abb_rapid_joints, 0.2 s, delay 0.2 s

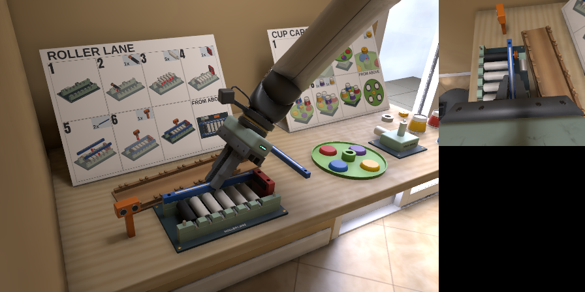R joints 14 53 19 93 -143 -44 -121, 601 131 58, 0 64 -77, 100 0 1, 11. Torso joints 536. Base. Camera 106 378 425, 78 -41 -47, -46 -89 1
MoveAbsJ [14.4,52.6,18.8,92.9,-142.9,-44.2,-121.5], vmax, fine, tool0;
g_MoveTo 10.7;
Set_torso [536.0];
Set_base [0.0,0.0,0.0];

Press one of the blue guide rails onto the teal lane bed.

MoveAbsJ [14.1,51.7,18.5,93.4,-143.0,-44.2,-121.0], vmax, fine, tool0;
g_MoveTo 0.0;
Set_base [0.0,-0.2,0.0];
